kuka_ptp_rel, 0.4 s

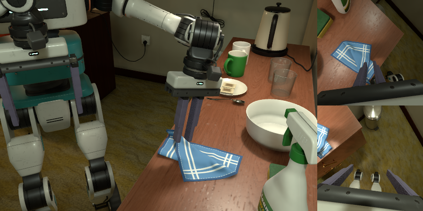R joints 92 11 -79 88 -89 101 -102, 440 3 967, 0 0 -100, 0 -100 0, 128. L joints 57 49 -44 87 75 -97 29, 527 308 876, 8 -20 -98, 2 -98 20, 22. Torso joints 330. Camera 1045 34 1315, -80 32 -51, 37 93 0

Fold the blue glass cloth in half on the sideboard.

L: PTP_REL {A1 9.21, A2 -11.48, A3 -7.65, A4 -14.90, A5 -7.39, A6 -4.17, A7 -13.96}
